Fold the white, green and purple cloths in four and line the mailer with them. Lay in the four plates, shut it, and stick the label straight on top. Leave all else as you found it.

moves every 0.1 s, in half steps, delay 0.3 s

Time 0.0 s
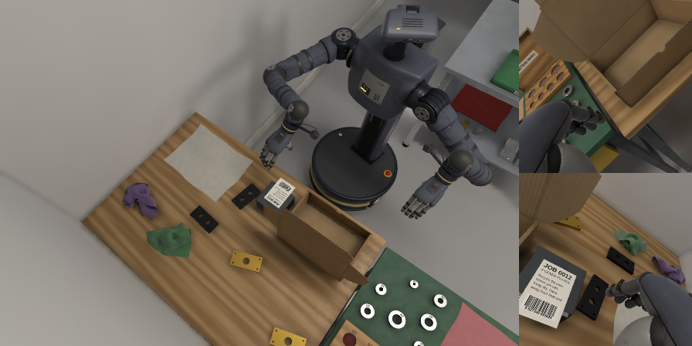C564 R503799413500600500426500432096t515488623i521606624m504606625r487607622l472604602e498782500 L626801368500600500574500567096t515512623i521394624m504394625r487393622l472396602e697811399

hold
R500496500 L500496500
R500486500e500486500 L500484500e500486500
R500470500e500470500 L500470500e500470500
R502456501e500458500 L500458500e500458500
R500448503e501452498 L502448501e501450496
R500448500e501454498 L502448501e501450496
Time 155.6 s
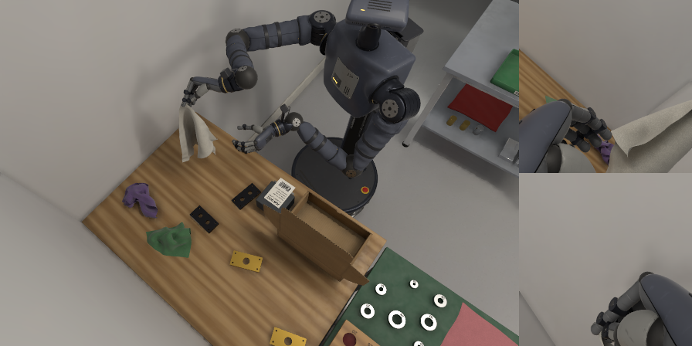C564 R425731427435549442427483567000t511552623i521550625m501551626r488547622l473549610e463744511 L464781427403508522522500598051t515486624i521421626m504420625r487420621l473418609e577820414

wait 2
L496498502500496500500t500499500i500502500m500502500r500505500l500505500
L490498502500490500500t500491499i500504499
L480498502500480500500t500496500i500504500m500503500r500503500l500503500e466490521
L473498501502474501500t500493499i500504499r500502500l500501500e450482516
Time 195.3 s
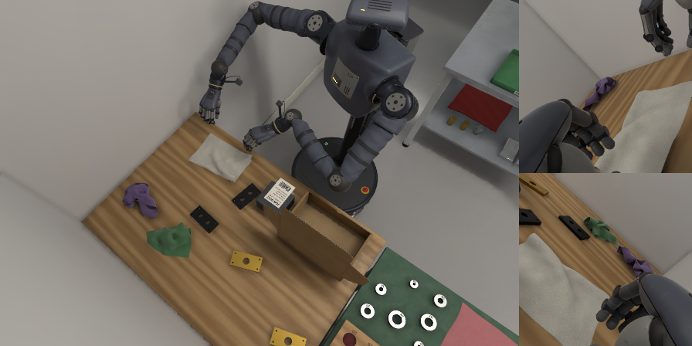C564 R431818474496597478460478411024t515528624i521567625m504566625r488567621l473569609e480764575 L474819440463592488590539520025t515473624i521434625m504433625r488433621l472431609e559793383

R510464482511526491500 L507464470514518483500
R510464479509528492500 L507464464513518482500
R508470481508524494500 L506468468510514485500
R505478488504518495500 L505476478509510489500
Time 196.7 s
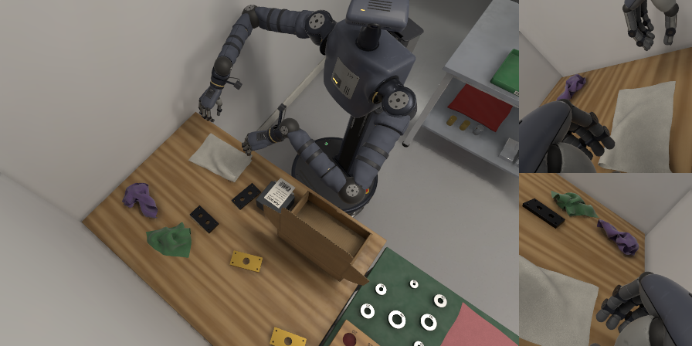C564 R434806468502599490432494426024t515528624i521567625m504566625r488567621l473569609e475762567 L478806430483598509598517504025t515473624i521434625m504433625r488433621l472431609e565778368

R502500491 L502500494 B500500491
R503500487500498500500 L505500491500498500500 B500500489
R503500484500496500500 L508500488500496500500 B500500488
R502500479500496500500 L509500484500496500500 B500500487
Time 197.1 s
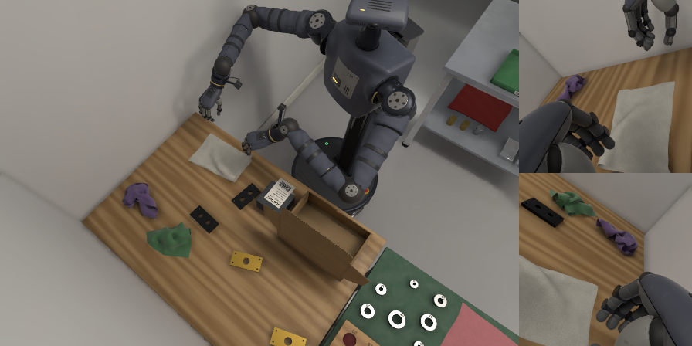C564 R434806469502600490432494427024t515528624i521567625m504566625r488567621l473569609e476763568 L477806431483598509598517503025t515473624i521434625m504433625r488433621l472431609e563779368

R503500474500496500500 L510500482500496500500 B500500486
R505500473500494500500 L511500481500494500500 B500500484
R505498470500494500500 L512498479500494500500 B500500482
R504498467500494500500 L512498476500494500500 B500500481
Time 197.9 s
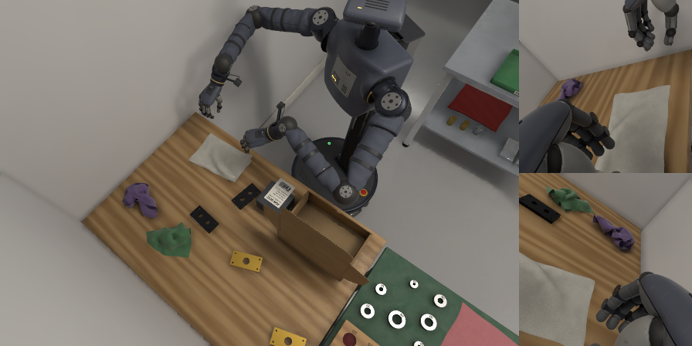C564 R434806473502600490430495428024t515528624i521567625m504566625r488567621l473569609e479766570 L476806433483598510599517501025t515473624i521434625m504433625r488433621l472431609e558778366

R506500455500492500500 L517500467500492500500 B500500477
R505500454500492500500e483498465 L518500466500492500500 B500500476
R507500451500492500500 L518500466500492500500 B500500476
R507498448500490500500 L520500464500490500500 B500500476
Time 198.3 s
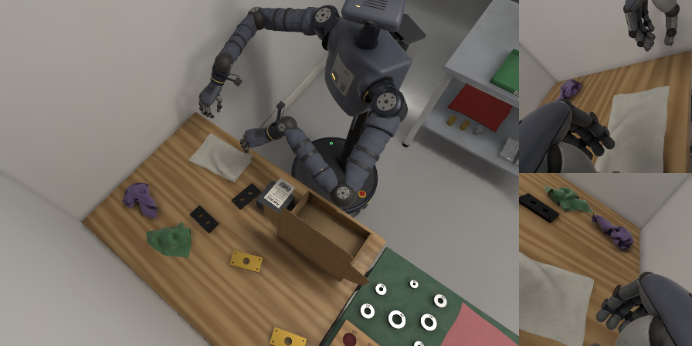C564 R434806474502599490430494429024t515528624i521567625m504566625r488567621l473569609e481767570 L476806434483598510598517501025t515473624i521434625m504433625r488433621l472431609e556777365

R507498448500490500500 L521500463500490500500 B500500476
R507500448500490500500 L519500461500490500500 B500500475
R507500448500490500500 L520500464500490500500 B500500475
R507500448499490502500 L520500464498490499500e528486479 B500500476
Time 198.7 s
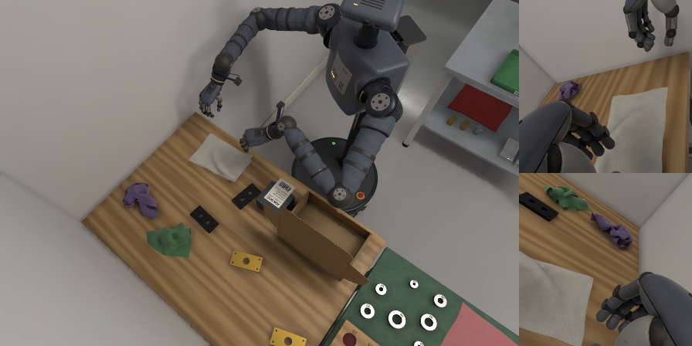C564 R434806474502600490430495429024t515528624i521567625m504566625r488567621l473569609e483767569 L476806434483598510598517501025t515473624i521434625m504433625r488433621l472431609e554777363

R507500448499492502500 L521500463498490499500 B500500476
R507500448500492500500 L519500461501490498500 B500500476
R507498448500490500500 L518500463501492498500 B500500477
R507500448500490500500 L518500463500492500500 B500500478
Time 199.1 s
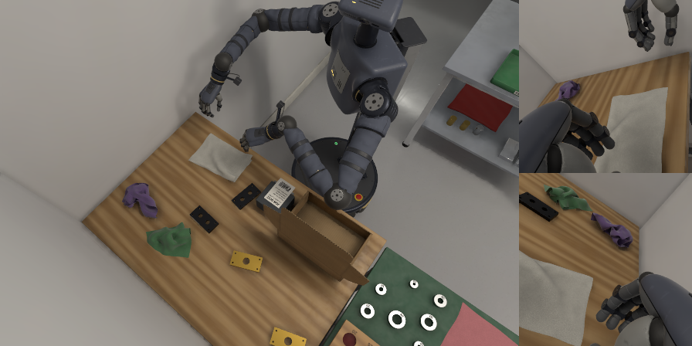C564 R434806474502599490430494429024t515528624i521567625m504566625r488567621l473569609e485769568 L475806434483598510598517501025t515473624i521434625m504433625r488433621l472431609e551775361

R506500450500490500500 L520500464500490500500 B500500478
R506500453500492500500 L518500466500490500500 B500500479
R507498454499492502500 L517500467500492500500 B500500480
R507498454499492502500 L519500469500492500500 B500500481
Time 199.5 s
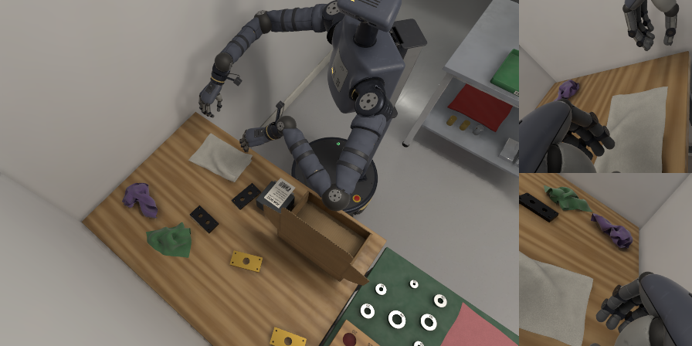C564 R434806474502600490430495429024t515528624i521567625m504566625r488567621l473569609e488769566 L476806434483598510599517501025t515473624i521434625m504433625r488433621l472431609e549773360

R505500457500492500500 L517500470500492500500 B500500482
R505500460500492500500e490494468 L516500472500492500500 B500500484
R505500463500492500500e490492471 L513500472500492500500 B500500485
R506500465500494500500 L513500475500494500500 B500500487
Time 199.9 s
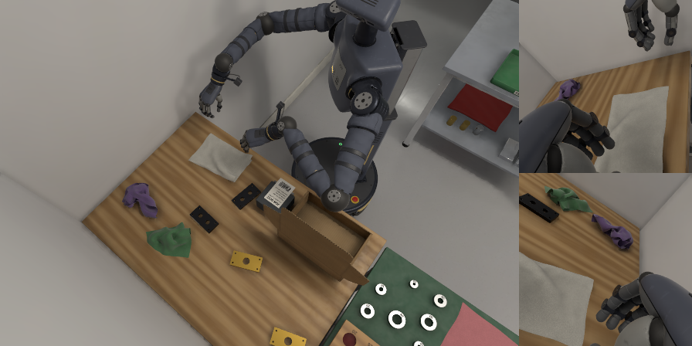C564 R434806473502599490430494429024t515528624i521567625m504566625r488567621l473569609e490769564 L476806434483598510599517501025t515473624i521434625m504433625r488433621l472431609e548770358

R504500467500494500500 L514498478500494500500 B500500488
R505498470 L511498478498494499500 B500500490
R503498474499496502500 L510500479498496499500 B500500491
R502500479499496502500 L509502484500496500500 B500500493
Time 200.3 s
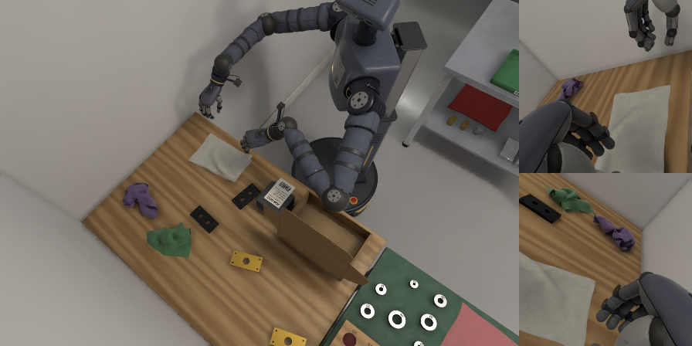C564 R434806472502600490431495428024t515528624i521567625m504566625r488567621l473569609e491768561 L476806433483598510598517502025t515473624i521434625m504433625r488433621l472431609e549768357

R503500481500496500500 L508500488 B500500494
R503500484 L506500490500498500500 B500500496
R503498487500498500500 L505500491500498500500
R501500490500498500500 L504500493500498500500
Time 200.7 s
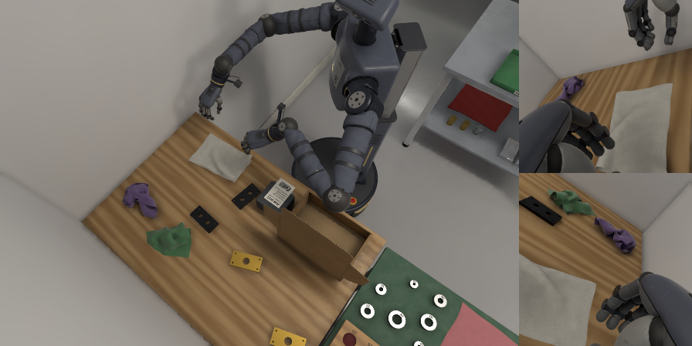C564 R434806470502599490431494427024t515528624i521567625m504566625r488567621l473569609e492768560 L477806431483598510599517503025t515473624i521434625m504433625r488433621l472431609e549766356

R501500493500498500500 L504498495500498500500
R502500494 L504498495
L501500498
hold
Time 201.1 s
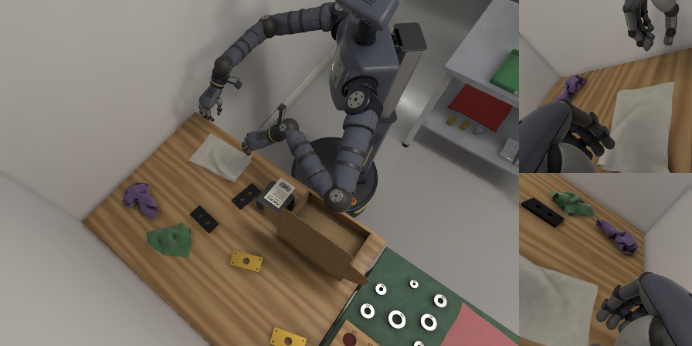C564 R434806468502600490432495427024t515528624i521567625m504566625r488567621l473569609e492768558 L477806430483598509598517504025t515473624i521434625m504433625r488433621l472431609e550765355

hold
hold
R505500497500506500500t500492500i500508500m500508500r500508500l500508500 L491500498500504500500t500507500i500492500m500492500r500492500l500492500
R509500492499512502500 L480500493500510500500
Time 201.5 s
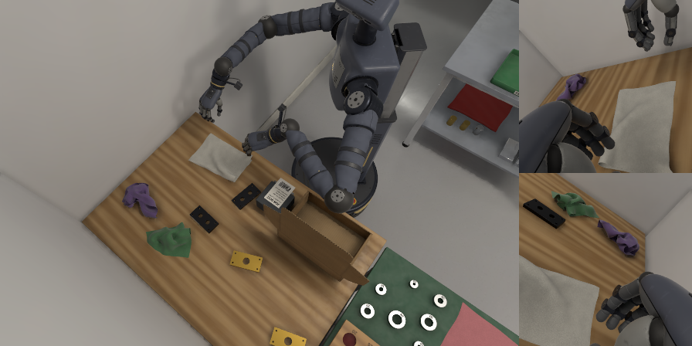C564 R435806468502599490432494426024t515528624i521567625m504566625r488567621l473569609e492768558 L478806430483598509598517504025t515473624i521434625m504433625r488433621l472431609e551765355

R517502486499522502500i500506500 L460502485500520497500
R525504479499532502500 L443504481501530496500
R528506476499536502500 L437504478503532497500
R527506478496538502500 L437504478501532498500
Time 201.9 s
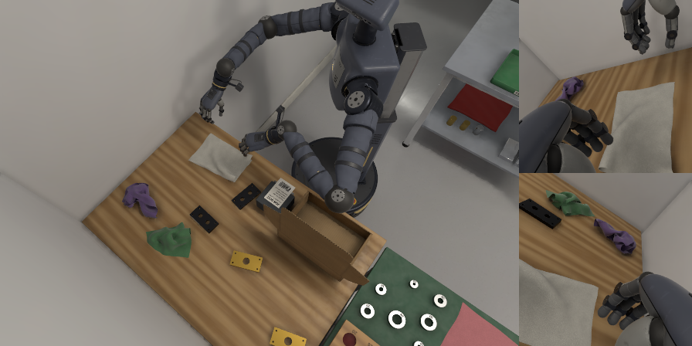C564 R436806466501599489426493433038t515520624i521574625m504574625r488575621l473577609e492769558 L473807428485598510599516496039t515480624i521426625m504426625r488426621l472424609e551764355

R524508478496536502500 L439504482501530498500
R522508480499534502500 L441506487501530498500
R520510480499532502500 L445510485500528497500
R517512480499530502500 L449514486500526497500
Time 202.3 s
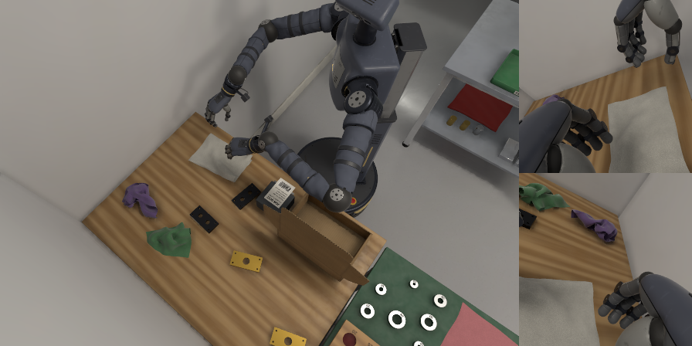C564 R442807461496599487411491456039t515520624i521574625m504574625r488575621l473577609e492773554 L460808424490598515595513473040t515480624i521426625m504425625r488425621l472424609e547763356

R515514482499528502500 L451516490500526497500
R513516485499528502500e503508469 L452516491500524500500
R512516486500526500500 L457516492500522500500
R510516485500522500500 L460516492500520497500
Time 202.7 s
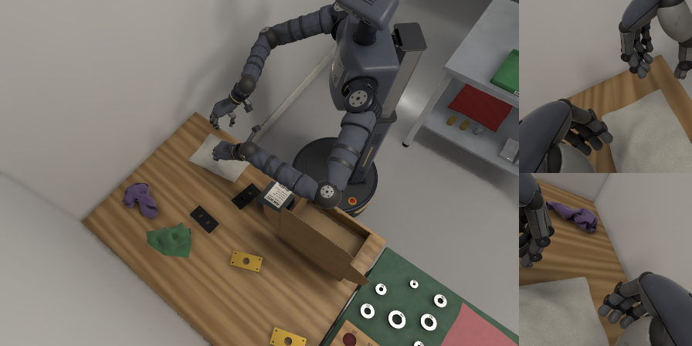C564 R445810457492599488403490477039t515520624i521574625m504574625r488575621l473577609e493776547 L448810422496599516588511454040t515480624i521426625m504425625r488425621l472424609e539765360

R509518484498520499500 L463518495500518497500
R507520485498520499500 L464520496498516499500
R506520487499516502500 L469520497498514499500
R506522490499514502500 L472520500500512497500
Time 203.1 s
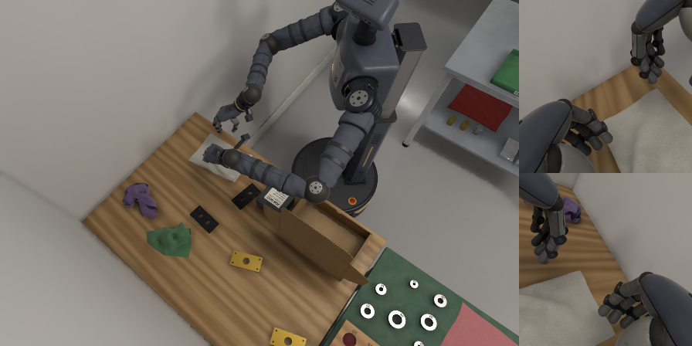C564 R447813453490599488401490495039t515520624i521574625m504574625r488575621l473577609e494778540 L440814420500599517580510441040t515480624i521426625m504425625r488425621l472424609e531768366

R502522491500512500500e503502481 L475522502500510497500
R501524493500510500500e500496484 L475522505498508499500e470502527
R498524493500506500500e499494489 L479522506497506497500
R498524493500504500500e499494492 L484524507
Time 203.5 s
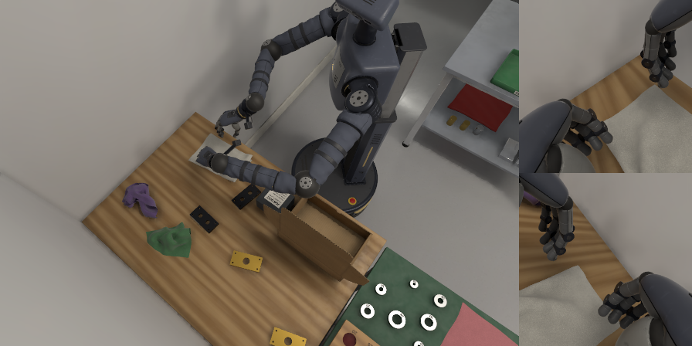C564 R448818451489599489401489506039t515520624i521574625m504574625r488575621l473577609e495780534 L433819420504599517575508434040t515480624i521426625m504425625r488425621l472424609e523771372

R497526495e496490492 L488530508498502499500
R495532496498500499500e495490496 L488534508498500499500
R491540498e501500498 L489540509498500496500
R487546500497500497500e507512495 L491546514
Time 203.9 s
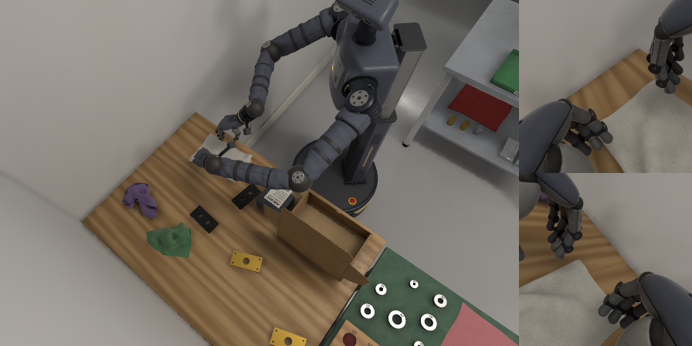C564 R448824449488599489401489510039t515520624i521574625m504574625r488575621l473577609e495779532 L429824422506599515572506431040t515480624i521426625m504425625r488425621l472424609e519772377

R484550500e509516492 L496550515498500499500
R483550501498500496500 L500550513497500497500
R489536501 L499538510
R493522502 L499522507
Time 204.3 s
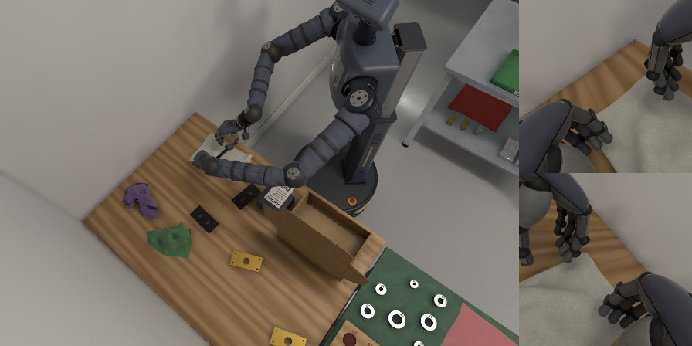C564 R445834449490599488401491510039t515520624i521574625m504574625r488575621l473577609e496780531 L428834424508599514573504431040t515480624i521426625m504425625r488425621l472424609e516775383

R497510500 L500510503
hold
hold
hold
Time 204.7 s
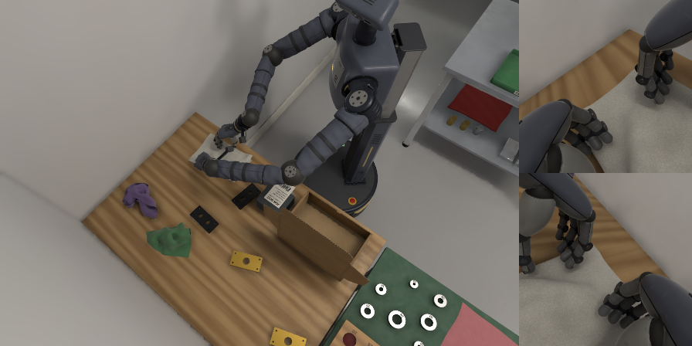C564 R443839449491599487401493510039t515520624i521574625m504574625r488575621l473577609e497782530 L428840426509599513572503431040t515480624i521426625m504425625r488425621l472424609e515778385

hold
hold
R499498504
hold
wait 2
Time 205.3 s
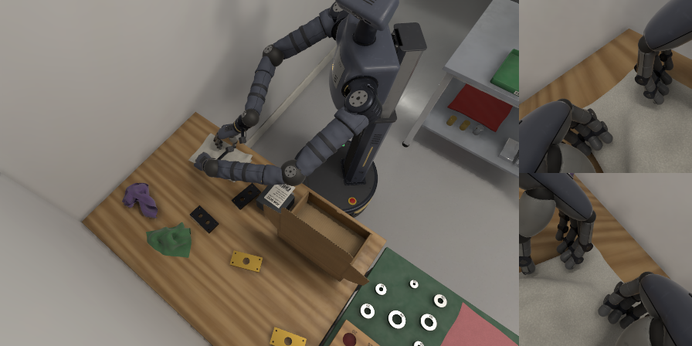C564 R443839449491599487401492510039t515520624i521574625m504574625r488575621l473577609e497782530 L428840426509599513573503431040t515480624i521426625m504425625r488425621l472424609e515778385

R501502498
R500504500 L500504500
R500506500 L500506500
R500508500 L502506501
R500508500 L502506501
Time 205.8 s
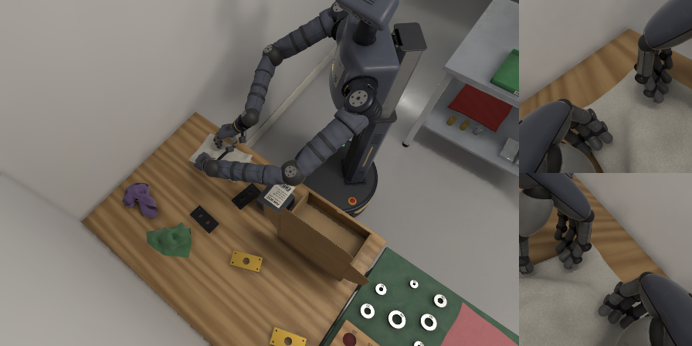C564 R443840450491599487401492510039t515520624i521574625m504574625r488575621l473577609e497782530 L428840426509599513573503431040t515480624i521426625m504425625r488425621l472424609e515778386

R500506500 L500506500
R502506501 L500506500
R502506501 L500506500
R500506500 L500506500
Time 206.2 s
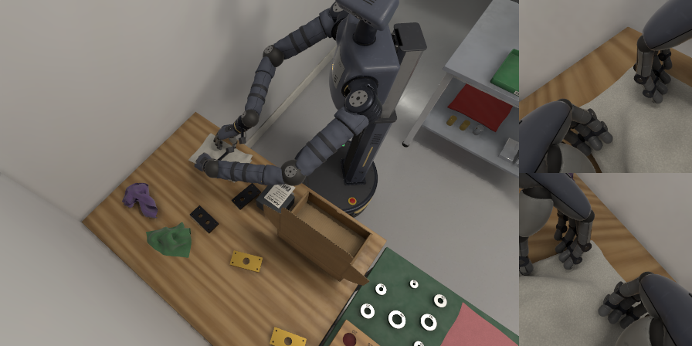C564 R443841449491599487401492510039t515520624i521574625m504574625r488575621l473577609e498783530 L428842426509599513573503431040t515480624i521426625m504425625r488425621l472424609e515779386

R500506500 L500506500
R500508500 L500508500
R500508500
R500510500t500499501
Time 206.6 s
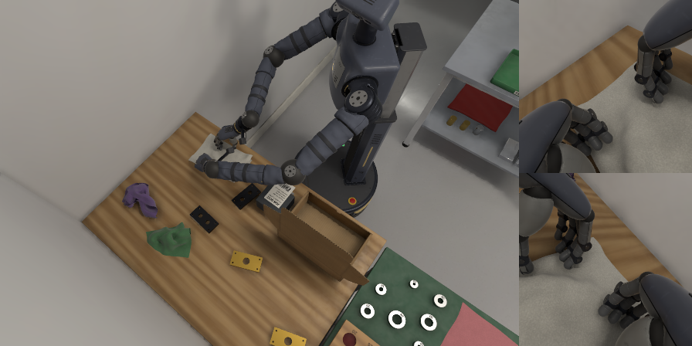C564 R443842449491599487401492510039t515520624i521574625m504574625r488575621l473577609e498784529 L428843426509599513572503431040t515480624i521426625m504426625r488426621l472424609e515779386

L500508500t500501501m500500501r499499501
L500510500
Rt501498501
R497508500t501497501 Lt501500500
L500510497r500499500
hold
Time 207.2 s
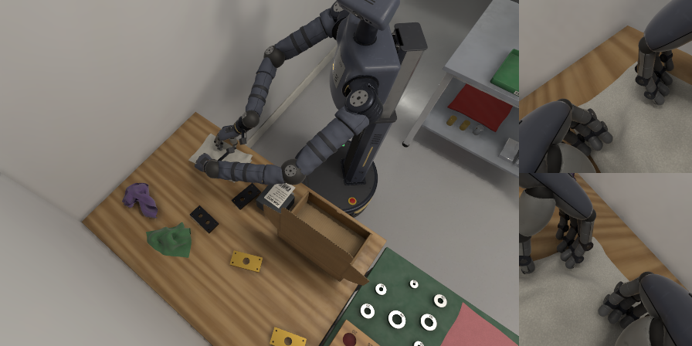C564 R443842449491599487401493510038t515521625i521574625m504574625r488575621l473577609e498784529 L428843426508599513573503431040t514481625i521426625m504426625r487425622l472424609e515779387

Rt501497500 Lr501499500
L501510498
Rt501497500
Rt501497500
Rt500504500i500496500m500495500r500495500l500494500 Lt500495500i500504500m500505500r500505500l500506500
R500508500
Ri500496500m500495500r500495500l500495500 Lt500495500i500504500m500505500r500505500l500506500
Rt500504500i500496500m500495500r500495500l500495500 Lt500495500i500504500m500505500r500505500l500505500
Rt500504500i500496500m500495500r500495500l500495500 Lt500495500i500504500m500505500r500505500l500505500
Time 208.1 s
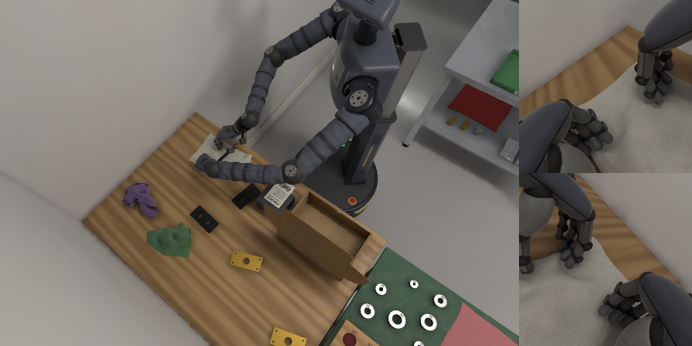C564 R443842449491599487401493510036t515521624i521572625m504571625r488572621l473574609e498784529 L428843426508599513573503431036t515479625i521428625m504428625r488428622l472427609e515779387

Rt500504500i500496500m500495500r500495500l500495500 Lt500495500i500504500m500505500r500505500l500505500
Rt500504500i500496500m500495500r500495500l500495500 Lt500494500i500504500m500505500r500505500l500505500
Rt500504500i500496500m500495500r500495500l500495500 Lt500494499i500504500m500505500r500505500l500505500
Rt500505500i500495500m500495500r500495500l500495500 Lt500494499i500504500m500505500r500505500l500505500
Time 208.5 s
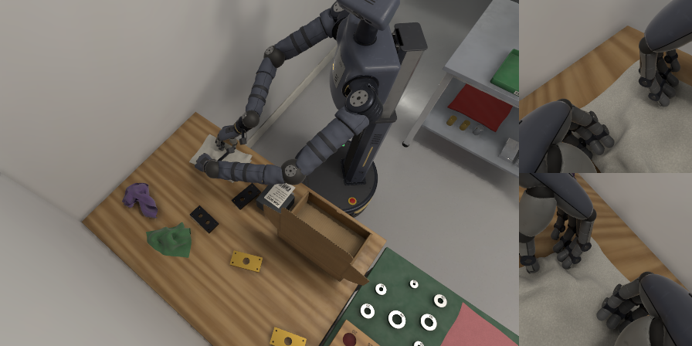C564 R443842449491599487401493510026t515525624i521567625m504565625r488566621l472567609e498784529 L428843426508599513573503431026t515474625i521433625m504433625r488434622l472434609e515779387

R496510502t499505500i500495500m500495500r500495500l500495500 Lt500495500i500504500m500505500r500505500l501505500
Rt499505500i500495500m500495500r500495500l500495500 Li500504500m499504500r500505500l501505500
R499508502t499505500i500495500m500495500r500495500l500495500 Lt500496500i500504500m499504500r500505500l500505500
Rt499505500i500495500m500495500r500495500l500495500 Lt500494500i500505500m500504500r500505500l500504500
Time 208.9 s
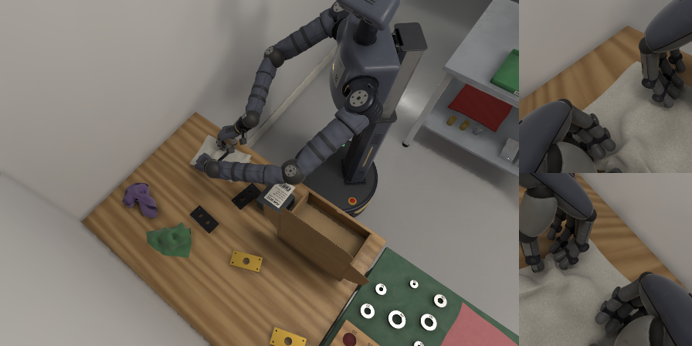C564 R443843449491599487401493510016t516529624i521562625m504559625r488560622l472561609e498784529 L428843426508599513572503431015t515468624i521438625m505439625r488441621l472440609e515779387

Rt499506500i500495500m500494500r500495500l500495500 Li500505500m500504501r500505500l500505500
Rt499506500i500495500m500497500r500495500l500495500 Lt499494500i500505500m500504501r500505500l500505500
Rt499507500i500494500m500501500r500495500l501495500 Lt499493499i500506500m500505500r500505500l500504500
Rt499508499i500494499r500496500 Lt500492499i500506499m500499500r500504500
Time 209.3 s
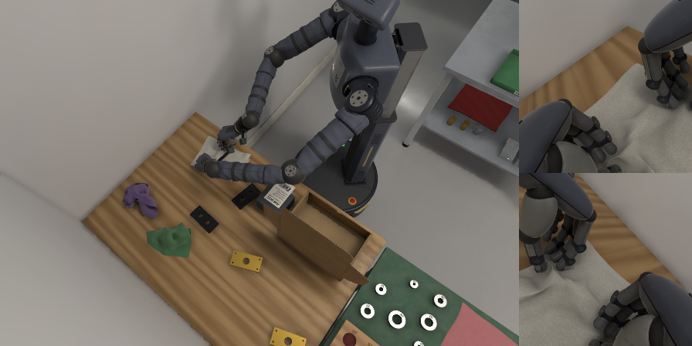C564 R443842449491599487401492510006t516533625i521556626m504554626r488553622l472554609e498784529 L428843426508599513572503431007t516465625i521442626m504443625r488447621l472446609e515779387

Rt499509499i500495499 Lt500492499i500507499
Rt499508499 L501510496t500495498i500503499m500502499
Rt499508499 Lt500491497i499506498m500504499
Rt499507497i499496498m500497499 Lt501487495i499508497m500506499
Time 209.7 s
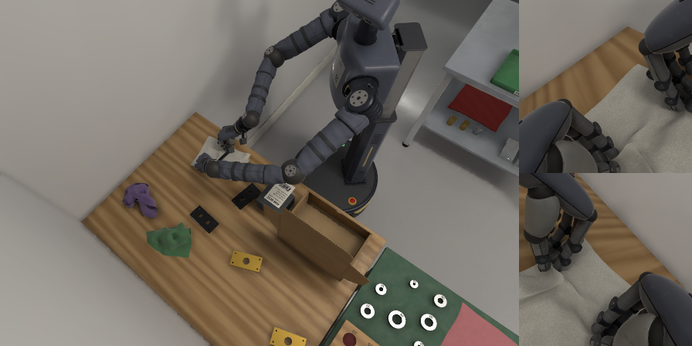C564 R443842449491599487401492510000t516539625i521550626m504554626r488548622l473549609e498784529 L428843426508599514572503431000t515461625i521447626m504445625r487453622l472451609e515779387

R497510503t500511496i499493498m500496499
Rt500516495i499491497m500494498
Rt500516495
hold
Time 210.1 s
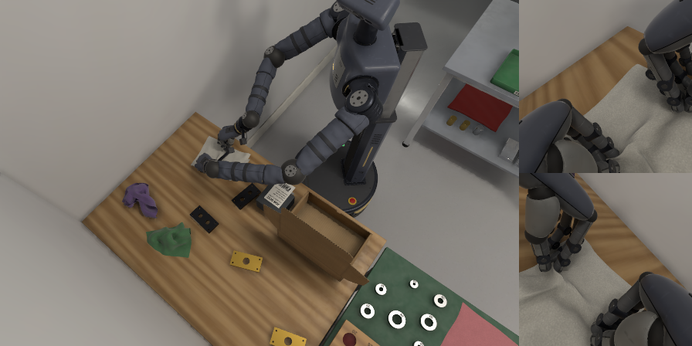C564 R443842449491599487401492510000t516540626i521549625m504554626r488547622l473549609e498784529 L428843426508599514572503431000t515460625i521447626m504446625r488453621l472451609e515779387

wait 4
R499506502 L501506496
R497500503t501520493i498489496m501494498 L501500496t502481493i499511496m501505498
R497488503t502525490i498487494m501493497 L500490497t502476490i499513494m501506497
R497476503t502526490i498487494 L500476500i498514494m501506497
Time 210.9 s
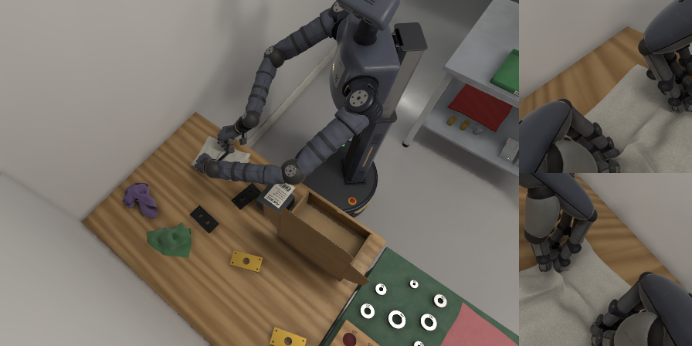C564 R443842449491599487401492510000t515542626i522549625m504552625r488547622l473549609e498784529 L428842426508599513572503431000t515460625i521447626m504446626r488454621l472451609e515779387

R502468501 L502466501
R503466500i494492496 L503466500
R502466501m500491496 L501468498
R500470500i496489495 L500468500
